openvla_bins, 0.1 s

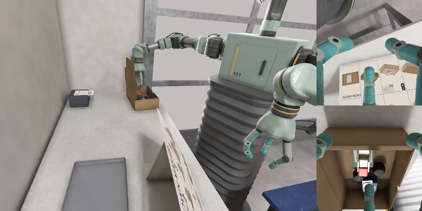R -149 -170 1320, -4 93 35, 99 9 -12, 111, tips 0 -63 147, 55 32 147, -55 32 147. L 316 154 531, -8 89 45, 36 45 -82, 52, tips 0 34 147, 30 -17 147, -30 -17 147. Base. Camera 549, 8 -89 -44

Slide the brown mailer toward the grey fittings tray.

126 135 130 128 128 128 200 128 128 128 128 128 128 128 128 128 128 128 128 128 128 128 95 128 128 128 128 128 128 128 128 128 128 128 128
